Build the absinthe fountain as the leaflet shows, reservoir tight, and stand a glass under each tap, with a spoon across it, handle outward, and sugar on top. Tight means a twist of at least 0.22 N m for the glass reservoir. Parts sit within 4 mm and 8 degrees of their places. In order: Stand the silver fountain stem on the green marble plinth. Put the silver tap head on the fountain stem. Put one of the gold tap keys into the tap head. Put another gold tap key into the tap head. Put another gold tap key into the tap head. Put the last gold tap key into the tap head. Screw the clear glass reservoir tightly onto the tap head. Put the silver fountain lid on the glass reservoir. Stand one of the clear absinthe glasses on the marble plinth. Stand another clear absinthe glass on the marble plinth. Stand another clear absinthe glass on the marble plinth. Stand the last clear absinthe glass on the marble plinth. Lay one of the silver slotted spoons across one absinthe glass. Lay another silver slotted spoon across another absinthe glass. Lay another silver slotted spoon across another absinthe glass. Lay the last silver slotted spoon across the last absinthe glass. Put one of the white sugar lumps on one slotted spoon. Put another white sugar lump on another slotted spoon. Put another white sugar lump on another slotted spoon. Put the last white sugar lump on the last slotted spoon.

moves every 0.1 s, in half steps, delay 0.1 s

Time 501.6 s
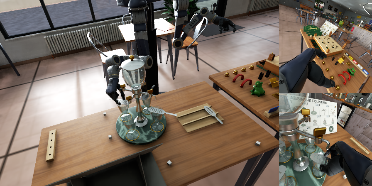C537 R457654435536591481455498411019t515524625i514570626m506545562r490542556l478542551e493640524 L648613565508558419400501490085t515504624i524404626m507404625r490460566l479461559e566643610

Rt500497500i500503500
Rt500497500
Rt500497500
Rt500497500
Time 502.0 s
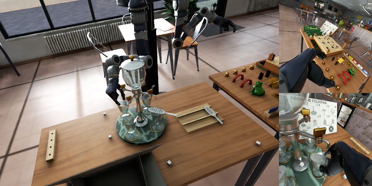C537 R457654435536591481455498411022t515522624i514574626m506545562r490542556l478542551e493640524 L648613565508558419400501490085t515504624i524404626m507404625r490460566l479461559e566643610

hold
Rt499497500
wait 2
R497494503
R493488506
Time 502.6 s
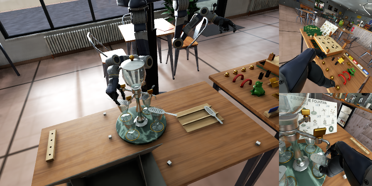C537 R457654435536591481455499411024t515521624i514574626m506545562r490542556l478542551e493640524 L648613565508558419400501490085t515504624i524404626m507404625r490460566l479461559e566643610

R486478511500498498500t499498500
R477470519497498495500
R472470533496500491500t500501500i500499500m500499504r500500503l500499503
R473478547495500487500i501499500m500498507r500499504
